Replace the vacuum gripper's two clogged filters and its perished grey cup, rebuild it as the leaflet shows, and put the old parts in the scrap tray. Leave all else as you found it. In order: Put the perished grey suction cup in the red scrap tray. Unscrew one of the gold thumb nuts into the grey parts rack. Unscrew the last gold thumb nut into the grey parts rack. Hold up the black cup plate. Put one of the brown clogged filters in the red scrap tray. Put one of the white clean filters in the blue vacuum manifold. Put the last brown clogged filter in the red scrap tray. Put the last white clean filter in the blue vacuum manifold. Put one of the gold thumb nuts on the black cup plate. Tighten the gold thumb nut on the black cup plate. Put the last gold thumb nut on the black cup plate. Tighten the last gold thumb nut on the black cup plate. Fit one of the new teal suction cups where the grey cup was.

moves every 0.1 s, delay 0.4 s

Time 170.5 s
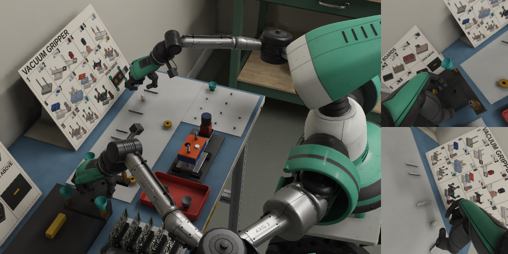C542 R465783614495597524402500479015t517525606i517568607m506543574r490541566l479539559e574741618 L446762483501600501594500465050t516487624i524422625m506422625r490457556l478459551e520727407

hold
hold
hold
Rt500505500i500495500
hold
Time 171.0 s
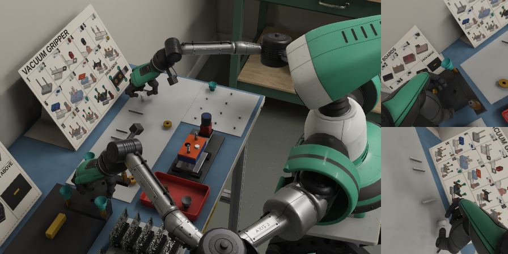C542 R465789613495597524402501479015t517525606i517568607m506543574r490541566l479539559e574744618 L446762483501600501594500465050t516487624i524422625m506422625r490457556l478459551e520727407

Ri500495500
Rt500502500i501495500
Ri501495500
Rt500502500i501495500
Rt500503500i500495500
Rt500504500i500497500
Rt500502498i500497498r500500499
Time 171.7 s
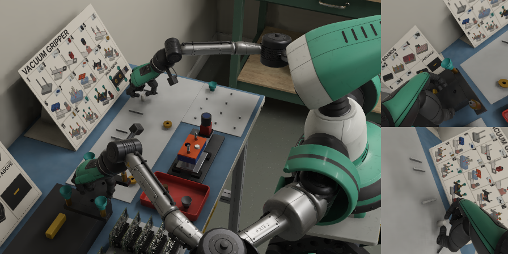C542 R465789613495597524402500479007t517531607i518562608m506543574r490541566l479539559e574744618 L446763483501600501594500465050t516487624i524422625m506422625r490457556l478459551e520727407

Rt501506496i501494495m500500497r500500497l500500498
Rt501509495i502491494l501500497
Rt501508496m500500497r500500497
R500498500t501509496i502489495m500500497r500500497l501501498
R500495500m500500497l500500498
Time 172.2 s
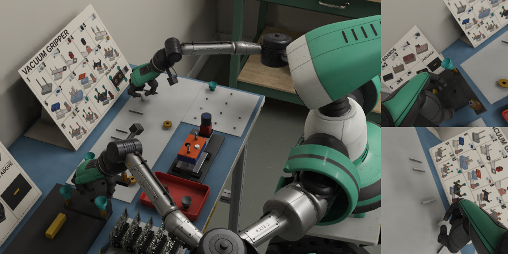C542 R465789613495597524402500479003t517533607i518558608m506543574r490541566l479539559e574744618 L446762483501600501594500465050t516487624i524422625m506422625r490457556l478459551e520727407

R500488500t501506497i502492496m500500497r499500497l500500498
R501480500t500503498i501495497m500500497l500500498
R501477500m500500497r500501497l500501498
R501481500m500500497l500501498
R500488500m500501498r500501498l500501498
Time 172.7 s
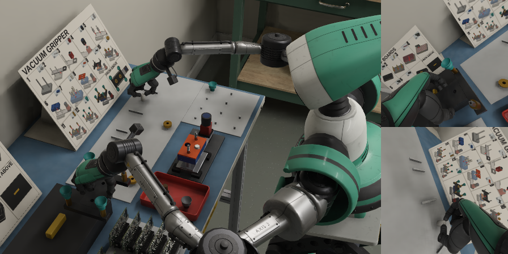C542 R464788613495597524402501479002t517533606i518558608m506543569r491541561l479540556e574744617 L446763483501600501594500465050t516487624i524422625m506422625r490457556l478459551e520727407

R500495500
hold
Rm500501499r500501499l500501499
hold
R503498496
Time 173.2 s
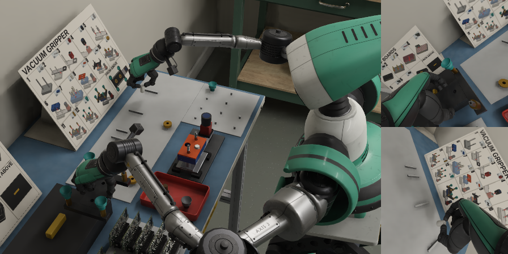C542 R464779613495597524402500479002t518533606i518558608m506544564r490541558l478541552e574741618 L446762483501600501594500465050t516487624i524422625m506422625r490457556l478459551e520727407

R507496488e505496504
R512491477
R518486465t500504498i501494497r499501500 Li498514498
R522484457t500505497i501493496
R523483455t500506497i501492496
R523483455t501507496i502491495
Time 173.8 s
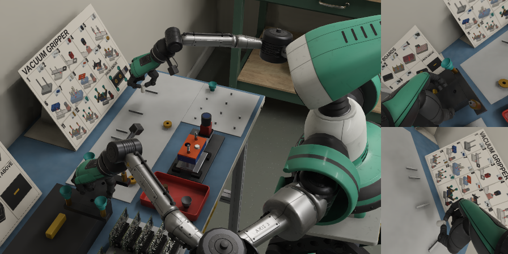C542 R466778611495597524402500479003t518533606i518558608m506545563r490542556l478542551e575740619 L446763483501600501594500465050t516487624i524422625m506422625r490457556l478459551e520727407

R523483454t501508496
R524483454t501509495i502489494e496491498
R524482454e493490496
R523482454e489491494
R523483453e486492492 Le500497500
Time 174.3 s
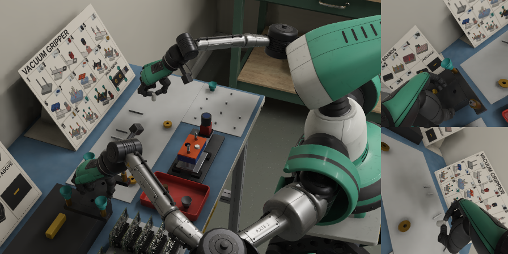C542 R477770590494597524402500479003t517533607i518558608m506545563r489543556l478542551e578738621 L446762483501600501594500465050t516487624i524421625m506422625r490457556l478459551e520727407

R523485454e484492489
R523485454e482490487
R523489455
R522496459
R517505466500500499500
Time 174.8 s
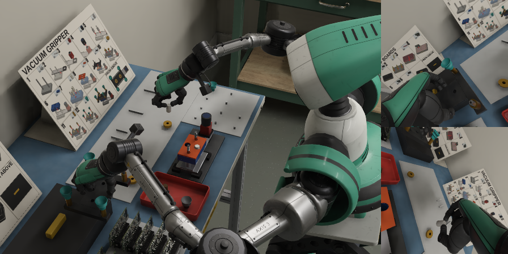C542 R490762565494597524402500479003t518533607i518558608m506545563r489543556l478542551e574734619 L446763483501600501594500465050t516487624i524421625m506422625r490457556l478459551e521726407

R512517476
R508521486t500508496i502491494r500500499
R504519494t500506497i502492495
R502513499t500503498i501495496
R501506500
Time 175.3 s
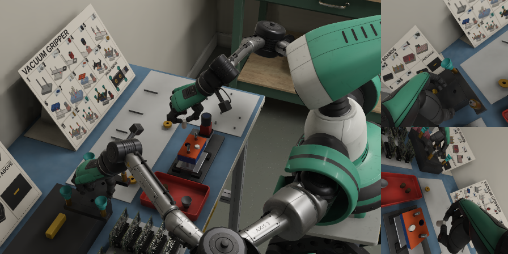C542 R501758543495597524402500479003t518533607i518558608m506545563r489543556l478542551e565731612 L446762482501600501594500465050t516487624i524421625m506422625r490457556l478459551e521726407

hold
Ri501494497
hold
R500500500
R500503500502500499500
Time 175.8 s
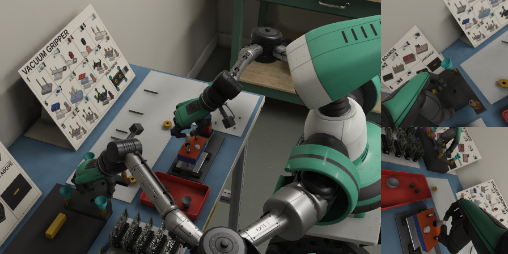C542 R504767539495597524402501479003t517533607i518558608m506545563r490543556l478542551e564735610 L446762483501600501594500465050t516487624i524421625m506422625r490457556l478459551e521726407

R500506500503500498500
R499509500503500498500
R499509500
R500506500501500500500
R501503500
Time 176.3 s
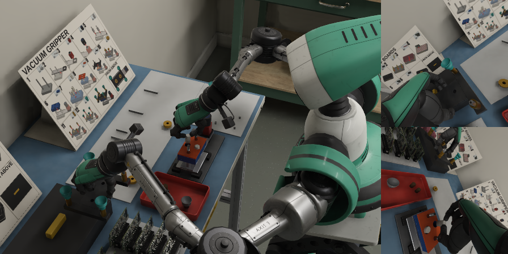C542 R503767539496597525402501479003t517533607i518558608m506545563r490543556l478542551e563735610 L446762483501600501594500465050t516487624i524421625m506422625r490457556l478459551e521726407

hold
Lt501470493
hold
hold
R501501500
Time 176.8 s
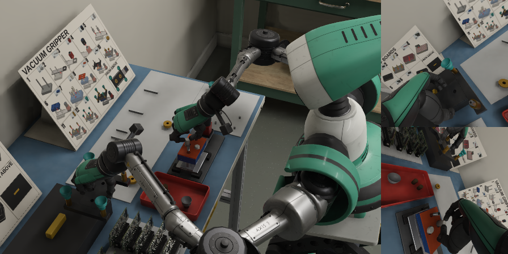C542 R503771539498596528402504479003t517533607i518558608m506545563r490543556l478542551e562736609 L446763483501600501594500465050t516487624i524421625m506422625r490457556l478459551e521726407

R501503500
R501505500
R500507500
R500506500
R501503500t500502499i501496498
R501501500t500501499i500498499
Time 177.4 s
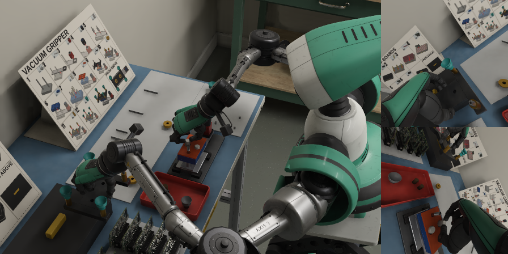C542 R503772539498596528402504479003t517533607i518558608m506545563r490543556l478542551e563736609 L446762483501600501594500465050t516487624i524421625m506422625r490457556l478459551e521726407

Rt500499500i500501500
Rt500498500
Rt500497500i500502500
Rt500497500i499503500
Rt500496500i499505500
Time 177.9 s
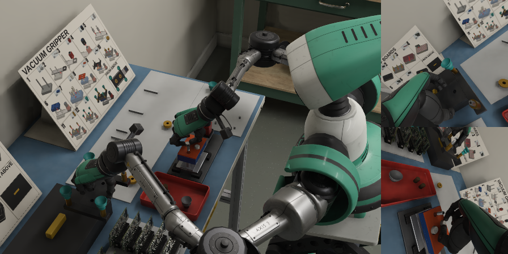C542 R503774539498596528402504479003t517533607i518558608m506545563r490543556l478542551e563738609 L446762483501600501594500465050t515487624i524421625m506422625r490457556l478459551e521726407

Rt500498500i499505500
hold
Ri500501500
hold
Ri500499500
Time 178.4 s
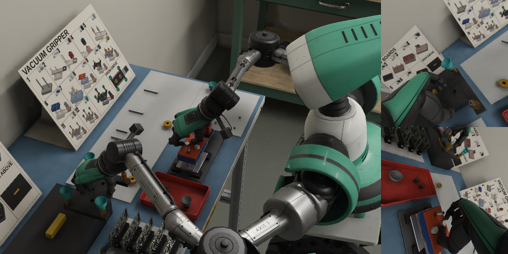C542 R503774539498596528402504479010t517528606i518562608m506545563r490543556l478542551e563738609 L446763483501600501594500465050t515487624i524421625m506422625r490457556l478459551e521726407

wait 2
R501489500e500492500
R500479501500499500500e500487501
R499469505500496500500i500501500m500499505r500498504l501498503
R497466511499493500500t500498500i500504500m500500506r500499504l500499503 L502499501
R493472521498486500500t499493500i499509500m500500506r500498507l500499504 L506496507
R491485530497479500500t499492501i499509500m500500506l500499502 L513495514
R489500538496475499500t499494500m500499505r500500504l501498504 L523493524
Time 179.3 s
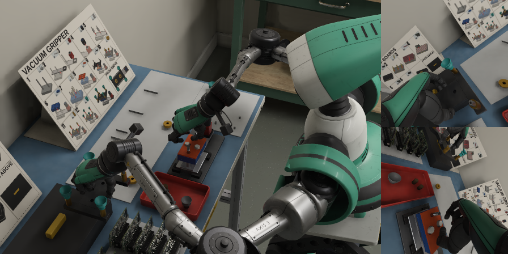C542 R503770539497596528402503479011t517528606i518564608m506545563r490543556l478542551e563735609 L446762483501600501594500465050t515487624i524421625m506422625r490457556l478459551e521725407

R487511543496472499500r500500502 L531491532499501500500
R486521544496471500500r500500502l501499503 L534491535
R485527543497471500500m500500501r500500502 L534491536
R485531543497471499500 L534491536
R485531541497472498500l500501501 L534491535e488490521
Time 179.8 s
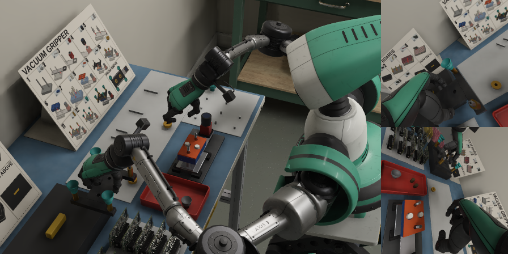C542 R498760551491597523413503450023t516520607i517573608m506544573r490540563l478539556e574734618 L451761488501600501594500465050t515487624i524421625m506422625r490457556l478459551e520725408

R489525532498478499500 L534491535500501500500e489487521
R493516521499485500500 L533491534
R497508510500492500500 L526493526
L518494517
L509497508
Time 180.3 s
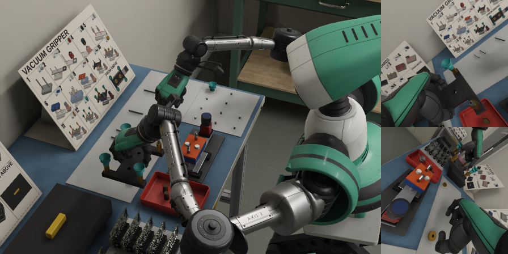C542 R490774574485598510451501413024t516519606i517574608m506544574r490540566l479539559e582743622 L469757508500600500593500464050t515487624i524421625m506422625r490457556l478459551e514722417

hold
hold
hold
hold
hold
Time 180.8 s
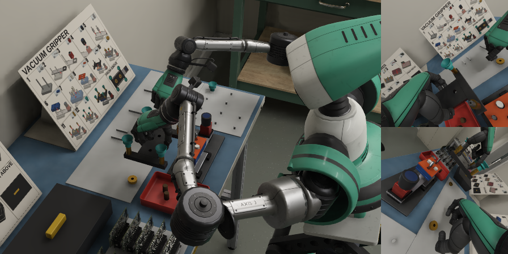C542 R488779579484599506464500407024t516519606i517574608m506544574r490541566l479539560e580746621 L481755521500600500593500464050t515487624i524421625m506422625r490457556l478459551e509718426

hold
L501497499
hold
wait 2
Rt500500501i500501502m500500501 Lt500470493
Rt501496508i500508510m499501511
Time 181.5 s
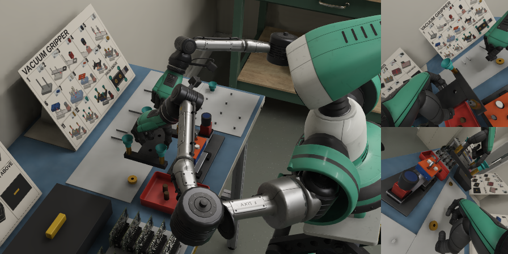C542 R487779579484598506464500407024t516519606i517574608m506544574r490541566l479539560e580746621 L481754520501600501593500464050t515487624i524421625m506422625r490457556l478459551e509718426

Rt501485515i502519516m499514534
Rt500475515i504525513m499537546
Rt499474508i507521505m501557536
Rt499485502i505510501m501547515
Rt499493499i503504500m501527502
hold
Lt503470494
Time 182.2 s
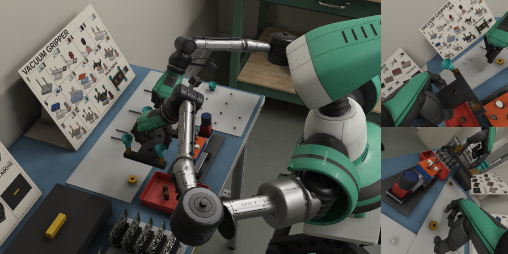C542 R488779579484598506464500407057t517504622i518595624m505557610r490541566l479539560e580746621 L481754520500600501593500464050t514487624i524422625m506421625r490457556l478459551e509718426

Rt499506501i500495501m500494499 L504499502
Rt499511501i500489501m500488499 L510500506
Rt499512501i500486501m500489500 L519501512
Rt500512500i500488500m500488500 L529503519499499500500
R501499501t500512500i500489500m500488500 L535503523e493492527
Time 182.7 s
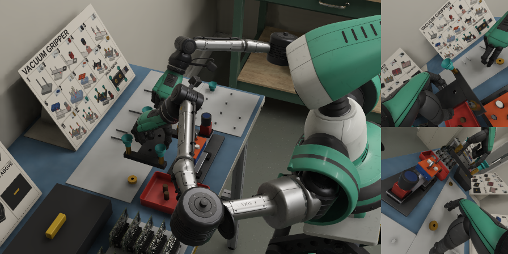C542 R488779579484598506464500407096t516488623i524606624m506606626r490541566l479539560e580746621 L481754520500600501593500464050t514487624i524422625m506421625r490457556l478459551e509718426

Rt500512500i500489500m500488500 L536503524499499499500e494490531
Rt500512500i500489500m500488500 L533504522499499499500e495491529
Rt500501500i500500499m500499500 L529508518499499499500
Rt501507499i500497499m500497499r500500499l500500499 L522507514499499500500
Rt500500499i500497500m500498500r500499500l500499500 L514506509
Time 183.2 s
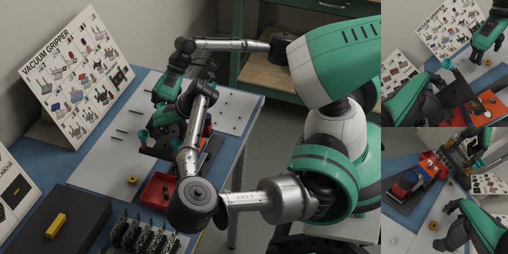C542 R488779579484598507464500407067t515506624i523587626m506588625r490541566l479539560e581745621 L492756528501600500594499465050t515487624i524422625m506422625r490457556l478459551e507716434

Rt500504500m500495500 L507503504
Rt500503500i500496500m500496500l501500501 L503501501
Rt500511499i500496499m500496499r500501499l501501499
Rt500501500i500499500m500499500r500501500l500501500
Rt500505500i500497500m500497500r500500499
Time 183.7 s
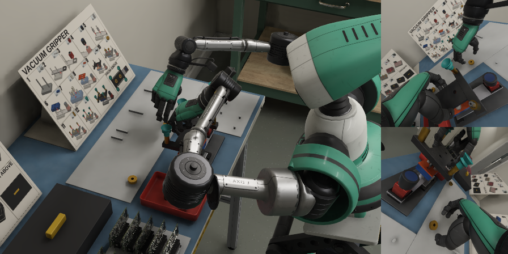C542 R488779580484598506464500407046t515517624i523578625m506578625r490540566l478539559e581745621 L506760537501600498594498466050t515487624i524422625m506422625r490457556l478459551e505714447

Rt500496501i500501501m500500501r500500501
L500500500
L500503499
Rt500499500 L500506499
L500505500
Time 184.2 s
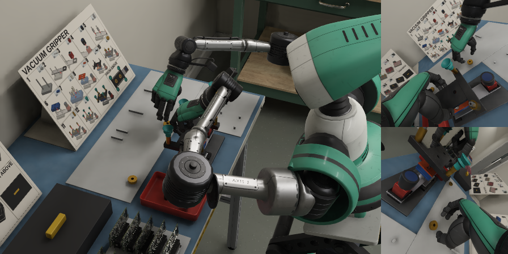C542 R488779580484598506464500407036t515522624i523573625m506573625r490540566l478540559e581745621 L506761538502600498594498466050t515487624i524422625m506422625r490457556l478459551e505714448

L501504500
hold
hold
hold
L500501500
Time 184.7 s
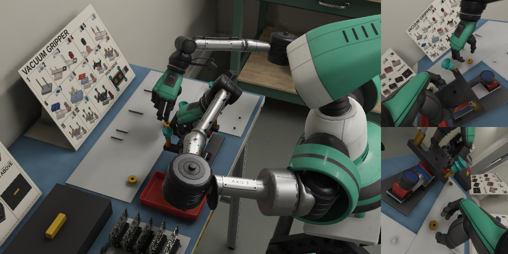C542 R488779580484598506464500407039t515520624i523574626m506574625r490540567l478540560e581745621 L506763538502600498594498466050t515487624i524422625m506422625r490457556l478459551e504715448

L500505500
L500509500t503469493
L501511500
L501510500
L500508500t502476496i499510499m500513497
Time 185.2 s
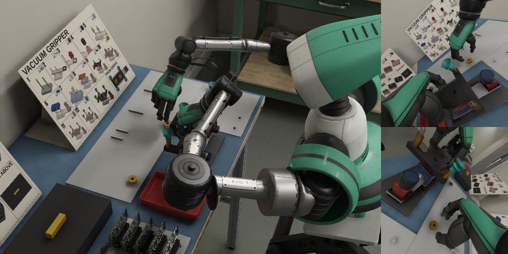C542 R488779580484598506464500407039t515520624i523574626m506574625r490540567l478540560e581745621 L506764538502600498594498466050t515487624i524422625m506422625r490457556l478459551e504716448

Lt500492499i500503499m500504499
Lt500501500i500499500m500499500
Lt500501500i500499500m500499500
Lt500501500i500498500m500498500
Lt500501500i500498500m500498500
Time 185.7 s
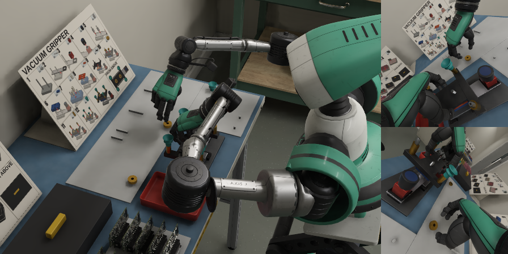C542 R488779580484598506464500407039t515520624i523574626m506574625r490540567l478540560e581745621 L506770538501600498594498466050t515487624i524422626m506422625r490457556l478459551e504719448

Lt500505500i500495500m500495500r500501501l500501501
Lt500510500i500490500m500490500r500502504l501502503
Lt500506500i500493500m500492500r500501503l501502505
Lt500502500i500496500m500496500r500501507
hold
Lt500499500r500501504l500500502
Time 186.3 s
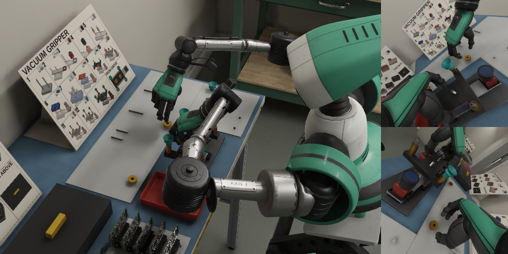C542 R488779580484598506464500407039t515520624i523574626m506574625r490540567l478540560e581745621 L506770538501600498594498466061t515493624i524416625m506416626r490458557l478459552e504719448

Lr500500502
Ll500500502
Lr500500501
R500501500 L501498500l500500502
R500505500 L501491500
R501511500 L500481499
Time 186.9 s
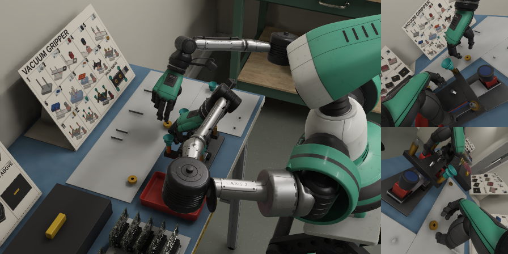C542 R488779580484598506464500407039t515520624i523574626m506574625r490540567l478540560e581745621 L506770538501600498594498466071t515496624i524410626m506410626r490460565l478461558e504719448

R502518499 L499468499e503485497
R501522499e503505501 L498458499500502500500e505480496
R501518500 L494460497499507500500e505484490
R500510500 L489469495499512501500t500497500i500502500m500503500
R500505499 L482482492499518501500t500491500i500508500m500508500
R500502499 L478492490499524501500t500488500i500511500m500512500
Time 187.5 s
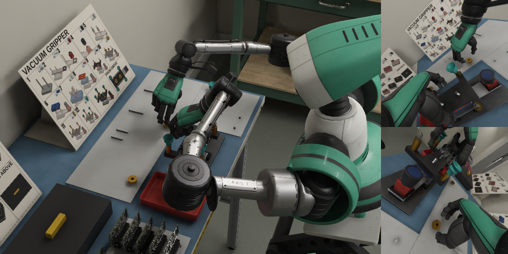C542 R488783579484599506464500407039t515520624i523574626m506574625r490540567l478540560e581747621 L506762538501600498594498466071t515496624i524410626m506410626r490460566l478461560e504715448

R500500500 L475498489499527502500t500489500i500511500m500512500
L474499488499528502500t500498500i500501500m500502500
L474500488499529502500t501489498i499505499m500505498r500500498l501500498
L474501488499529503500t500498500i500504500m500503500r500500501l501500500e505513480
L474503488500529503500i500501500m500501500r500500501e505511483
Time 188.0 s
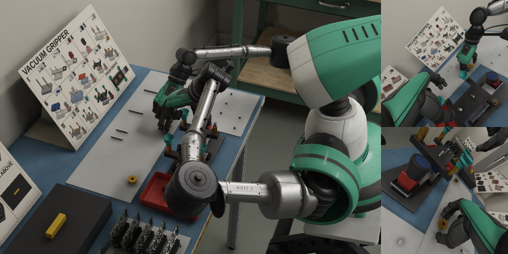C542 R488789579484598506464500407039t515520624i523574626m506574625r490540567l478540560e582748621 L499748534499600496582498442056t515489624i524418626m506418626r490460566l478461560e506713438

L474507488500529503500t500491499i500505499m500506499r500500499l500500499
L474516488500529503500t500499500i500501500m500501500r500499500l500500501
L474524488500528503500t501492498i500505499m500504499r500500499l500500499
Ri501500499 L475533488501527503500t500505501i500499501m500497501r500500501l500500501
L476540489501527503500
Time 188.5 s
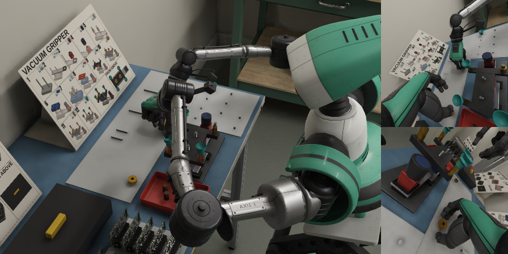C542 R488789579484598506464500407039t515520624i523574626m506574625r490540567l478540560e582748621 L485749528492600496541499409041t515481624i524425625m506426625r490460566l479461559e509721426

L478544489501525503500
Ri500500501 L481543491501522503500i500499500e498517506
L486534493501517502500e498512506
L490523495501511502500
Ri499500500 L496512498500505501500
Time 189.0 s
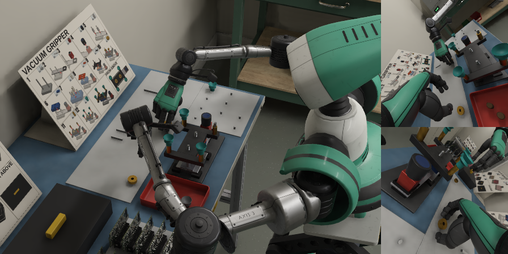C542 R488789579484598506464500407039t515520624i524574625m506574625r490540567l478540560e582748621 L471763521486599502490500401037t515478624i524427626m506427625r490460566l479461559e509731424

hold
hold
hold
Rt500506500i500494500m500494500
Rt500511500i500488500m500489500
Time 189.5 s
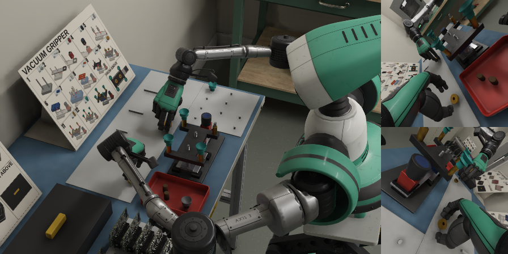C542 R488789579484598506464500407039t515520624i524574626m506574625r490540567l478540560e582748621 L464779518485599507464501407040t515480625i524426626m506426625r490460566l479461560e508738427

Rt500512500i500488500m500488500
Rt500503499i500498499m500498499r500500499
Rt500507498i500498499m500498498r500500497l501500498
Rt501511496i499496498m500496497
R500498500t501510497r500500497l501500497
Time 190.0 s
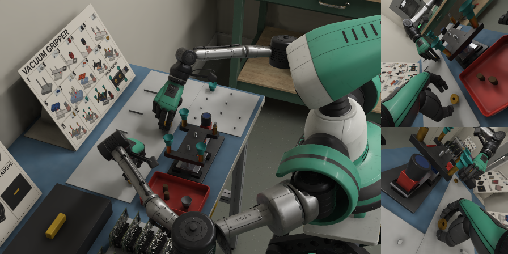C542 R488789579484598506464500407024t515527625i523566626m506566626r490540567l478540560e582748621 L464779518484599507464501407040t515480625i524426626m506426625r490460566l479461560e508738427

R500495500i499494499m500495499r500500497
R500488500r500500497l500500498
R500480499r500500497l500500498
R500478499m500495498r500500497l500500498
R500481499
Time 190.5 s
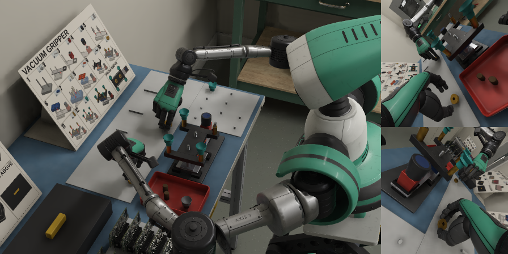C542 R488789580484599506464500407021t515529624i523565625m506565625r490540563l479540557e582748621 L464779518484599507464501407040t515480625i524426626m506426625r490460566l479461560e508738427

R501488500r500501497l500501498
L500500500
hold
Rr500501499l500501498
hold
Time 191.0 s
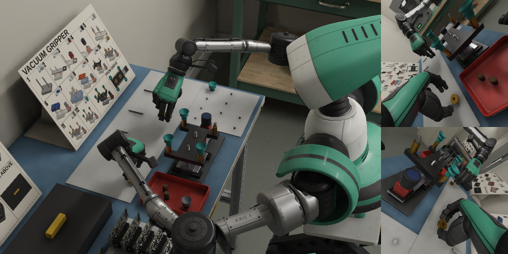C542 R488780579484598507464500407020t515529624i523565626m506564625r490540559l479540554e581746621 L464779518484599507464501407040t515480625i524426626m506426625r490460566l479461560e508738427

R501494499500499500500
R502485497500497500500r499501499
R504472493500495500500
R506458489500493500500
R508450486500491500500e489479497
R511450483500488499500
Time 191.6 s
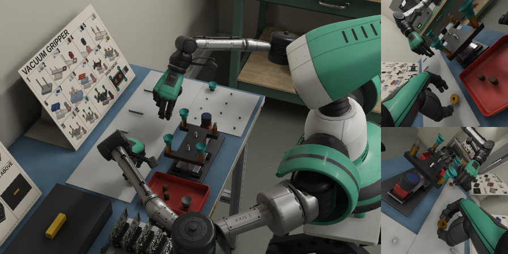C542 R488777579484598506465500406020t515529624i523565626m506564625r490542557l478542551e581745621 L464779518484599507464501407040t515480625i524426626m506426625r490460566l479461560e508738427

R514456477500484499500
R517466471500480500500
R521477465500476500500
R525487461500472499500
R525496460500471499500e485499488
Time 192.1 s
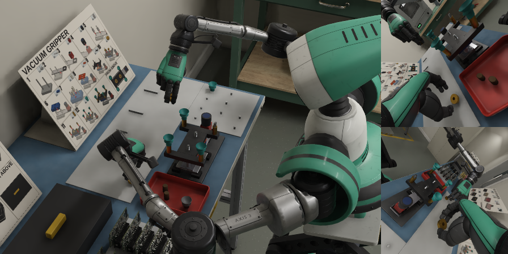C542 R493754572483599504482501402020t515529624i523565626m506564625r489542556l478542551e576737620 L464779518484599507464501407040t515480625i524426626m506426625r490460566l479461560e508738427

R523504462499473500500
R519512468499478499500
R514520477500484499500
R508523487500491500500
R504521495500496500500
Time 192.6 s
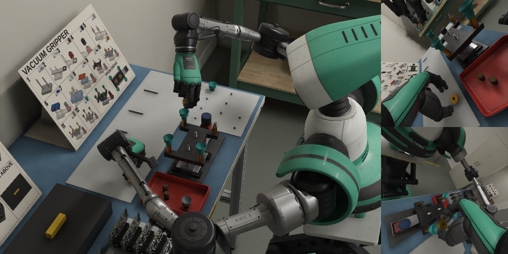C542 R505746552483598496529501404020t515529624i523565626m506564625r489542556l478542551e568734614 L464779518484599507464501407040t515480625i524426626m506426625r490460566l479461560e508738427

R501514499
R500506500
hold
hold
R501502500
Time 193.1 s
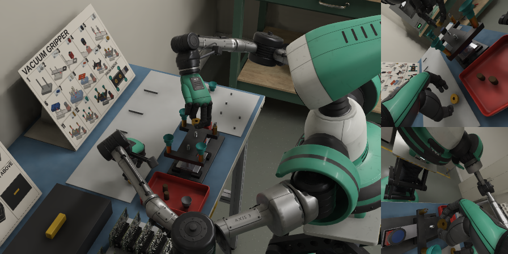C542 R510756543485599492549501413020t515529624i523565626m506564625r489542556l478542551e565739611 L464779518484599507464501407040t515480625i524426626m506426625r490460566l479461560e508738427

R501505501
R501508502
R501511502
R501511501
R500509500
R500506500e503500502
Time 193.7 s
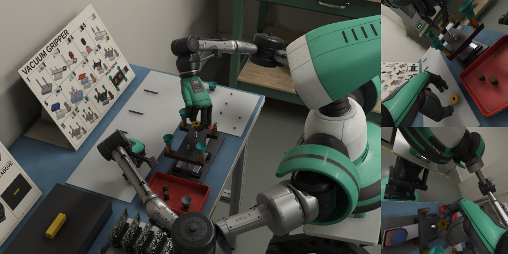C542 R510758544485599492549501413020t515529624i523565626m506564625r489542556l478542551e566740611 L464779518484599507464501407040t515480625i524426626m506426625r490460566l479461560e508738427

R500504500
hold
L500500500
hold
hold
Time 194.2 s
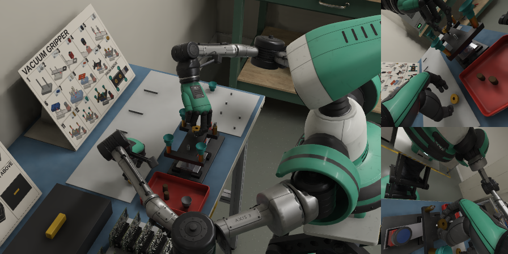C542 R511763544485599492548500413020t515529624i523565626m506564625r489542556l478542551e567743612 L464779518484599507464501407040t515480625i524426626m506426625r490460566l479461560e508738427

R501501500t500511498i499493498r500501500
R501502500t501514496i499492497m500494498
R501503501t501515496i499492497
R501503501500502500500t502516496i499491497m500493498
R500502500500510500500
R499501500500521500500
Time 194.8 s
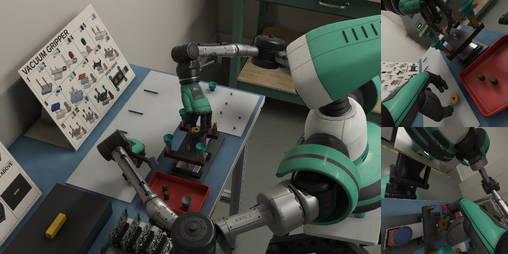C542 R510764544485599492548501413020t515529624i523565626m506564625r490542556l478542551e567743612 L464779518484599507464501407040t515480625i524426626m506426625r490460566l479461560e508738427

R500499500500535500500
R501499500500546500500e529494521
R501499500500550501500
R501499500500551501500t504515496m500491497
R500500500500551500500
